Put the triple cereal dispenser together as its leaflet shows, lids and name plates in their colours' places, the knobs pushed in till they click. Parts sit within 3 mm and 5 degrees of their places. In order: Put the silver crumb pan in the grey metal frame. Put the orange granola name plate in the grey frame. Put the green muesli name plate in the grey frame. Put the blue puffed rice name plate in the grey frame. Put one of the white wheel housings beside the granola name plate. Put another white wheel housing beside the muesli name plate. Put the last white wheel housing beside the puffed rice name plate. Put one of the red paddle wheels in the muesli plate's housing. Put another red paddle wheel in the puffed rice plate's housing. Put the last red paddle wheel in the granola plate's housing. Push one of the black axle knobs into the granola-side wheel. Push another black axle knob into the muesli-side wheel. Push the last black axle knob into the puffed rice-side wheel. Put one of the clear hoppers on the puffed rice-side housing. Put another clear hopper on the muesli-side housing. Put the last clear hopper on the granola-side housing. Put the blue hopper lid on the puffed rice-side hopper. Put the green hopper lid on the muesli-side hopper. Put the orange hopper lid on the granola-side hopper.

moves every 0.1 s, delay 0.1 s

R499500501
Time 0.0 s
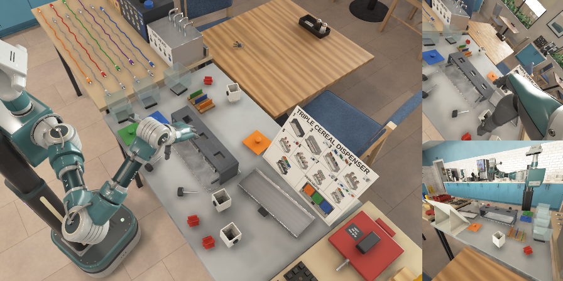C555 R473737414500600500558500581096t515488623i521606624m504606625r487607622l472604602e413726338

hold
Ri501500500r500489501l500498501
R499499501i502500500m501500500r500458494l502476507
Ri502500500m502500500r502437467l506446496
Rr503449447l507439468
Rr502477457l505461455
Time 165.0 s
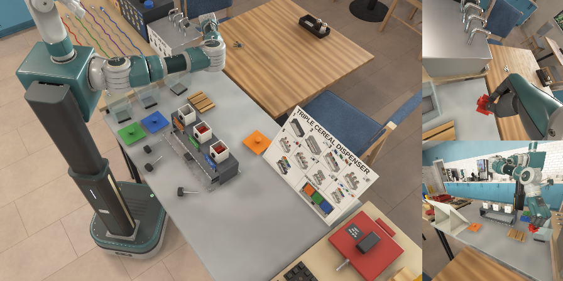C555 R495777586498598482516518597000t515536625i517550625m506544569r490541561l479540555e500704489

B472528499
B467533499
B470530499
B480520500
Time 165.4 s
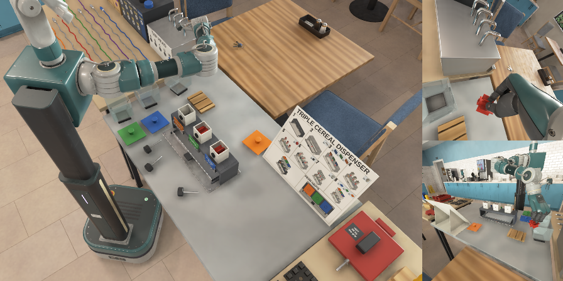C555 R483776576498598483516517597000t515536625i517550625m506544569r490541561l479540555e487704479

B493510498
B502510490
B507520476
B509536461
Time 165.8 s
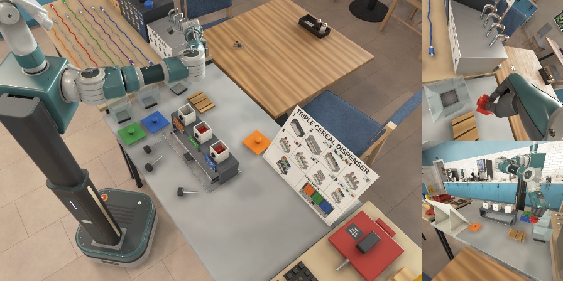C555 R481777573497598482518518597000t515536625i517550625m506544569r490541561l479540555e482705476

B511549450
R493495497 B513559441
B515565435
B516568431
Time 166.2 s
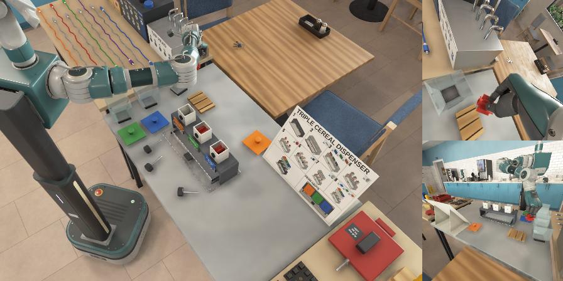C555 R479776563495598483531517593000t515536625i517550625m506544569r490541561l479540555e467704466

B516567431
B515564434
B514558440
B511550449
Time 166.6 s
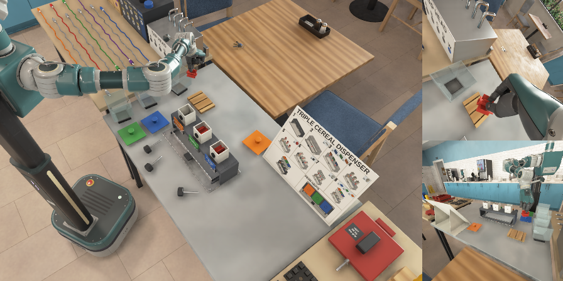C555 R476777550492598484548518586000t515537625i517550625m506544569r490541561l479540555e446704457

B509539460
B505526473
B503512486
hold
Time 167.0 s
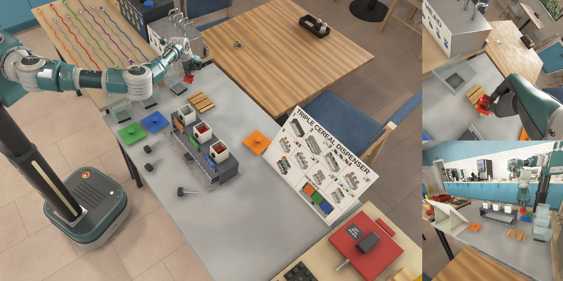C555 R474777543490598485557518580000t515537625i517550625m506544569r490541561l479540555e436705454

hold
hold
hold
hold
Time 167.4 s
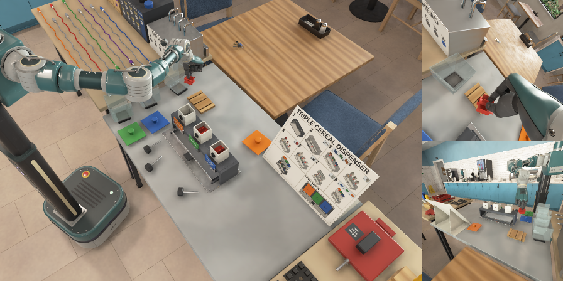C555 R475777542490598485557518580000t515536625i517550625m506544569r490541561l479540555e437704454

hold
hold
hold
R498498495500497500500
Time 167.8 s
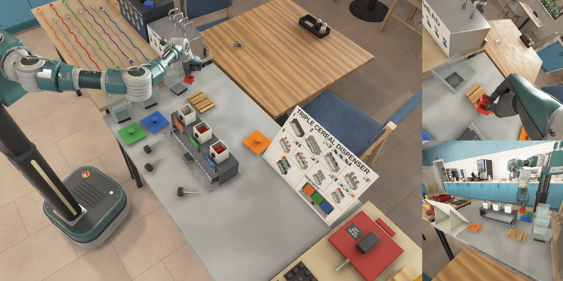C555 R474777543490598485557518580000t515536625i517550625m506544569r490541561l479540555e437704454

R497496490501493499500
R496495483502488499500
R496494476503484499500
R496492469503479499500
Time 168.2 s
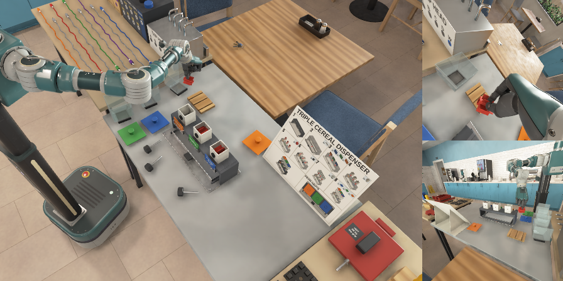C555 R474776538493599486547516587000t515536625i517550625m506544569r490541561l479540555e436704447

R496491463504475498500
R495491459504472499500
R495490458504470500500
R495490458504470500500
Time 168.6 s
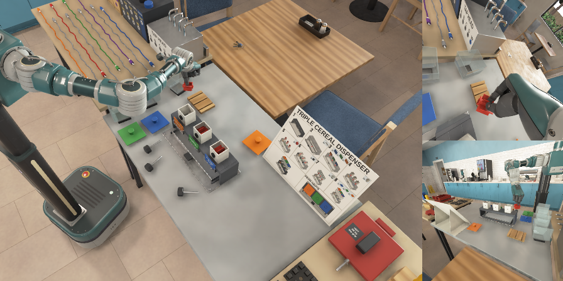C555 R473772524499599490515510598000t515536625i517550625m506544569r490541561l479540555e433703432

R495491458505470500500
R496492459505471501500
R496494462504473502500
R497498468503477502500
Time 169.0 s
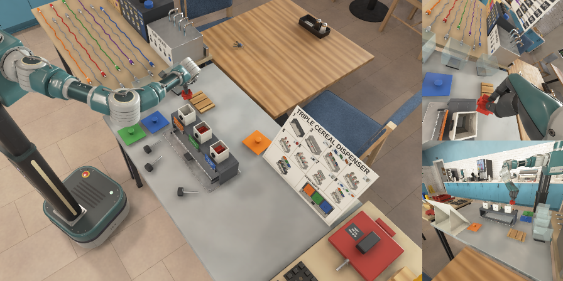C555 R472769508502600497475503597000t515537625i517550625m506544569r490541561l479540555e430702424

R497502474502481502500
R497506482502487501500
R497509488501492501500
R498510494
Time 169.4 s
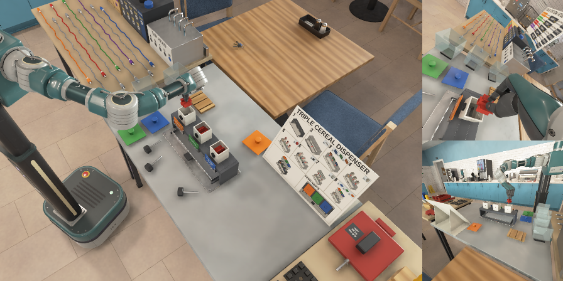C555 R472770498500600501453499588000t515537625i517551625m506544569r490541561l479540555e430702422

R498507498
R499503500
hold
hold
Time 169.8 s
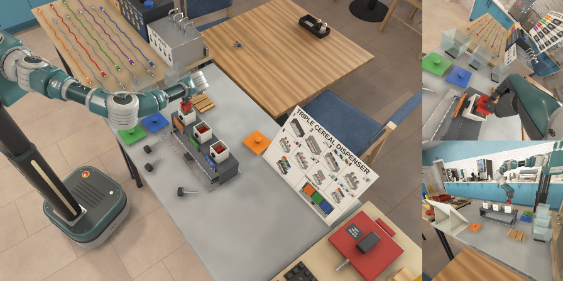C555 R472773497500600501452499588000t515537625i517551625m506544569r490541561l479540555e430703423

hold
R498501499503499502500
R499503498506499504500
R501505496510500505500
R502506496511500506500
